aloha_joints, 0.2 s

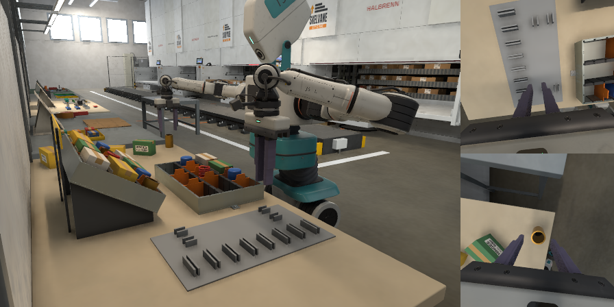R joints 126 91 -116 71 -94 99 -117, 337 -671 944, 0 0 -100, -99 -12 0, 72. L joints 100 83 -82 123 101 -104 -132, 337 372 987, 0 0 -100, 12 -99 0, 24. Torso joints 330. Base. Camera 747 1058 1259, -40 -88 -25, -91 41 1
[1.746, 1.451, -1.430, 2.139, 1.762, -1.823, -2.308, 0.19, 2.198, 1.587, -2.022, 1.243, -1.638, 1.735, -2.041, 0.56, 0.330, 0.000, 0.000, 0.000]

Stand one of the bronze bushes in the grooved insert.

[1.746, 1.451, -1.429, 2.140, 1.762, -1.823, -2.307, 0.19, 2.183, 1.595, -2.028, 1.248, -1.635, 1.713, -2.042, 0.56, 0.330, 0.000, 0.000, 0.000]
